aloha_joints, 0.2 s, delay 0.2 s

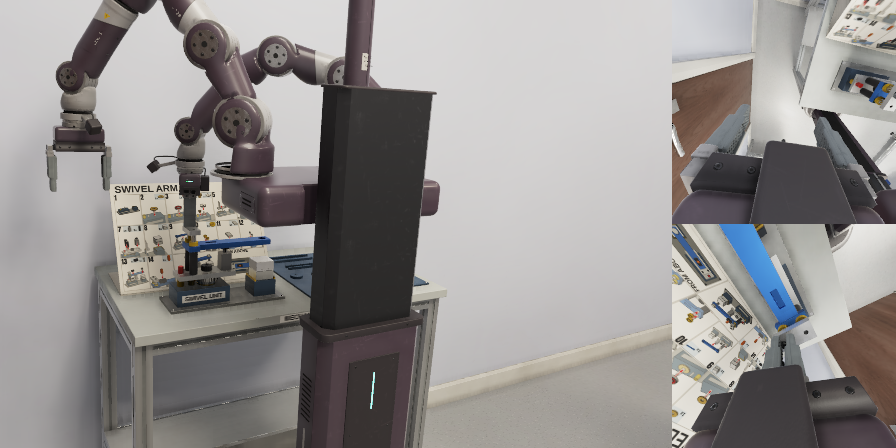R joints -58 49 15 75 0 41 166, 316 220 206, 0 0 -100, -95 31 0, 8. L joints 54 25 2 119 -1 34 -53, 268 475 312, 0 1 -100, 0 -100 -1, 94. Torso joints 855. Base. Camera -1060 650 551, 83 -52 -23, -51 -86 7
[0.937, 0.438, 0.033, 2.079, -0.010, 0.587, -0.928, 1.00, -1.010, 0.859, 0.267, 1.309, 0.004, 0.709, 2.895, 0.09, 0.855, 0.000, 0.000, 0.000]

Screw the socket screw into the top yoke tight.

[0.937, 0.439, 0.033, 2.078, -0.010, 0.587, -0.929, 1.00, -1.011, 0.864, 0.265, 1.302, 0.004, 0.714, 2.865, 0.00, 0.855, 0.000, 0.000, 0.000]
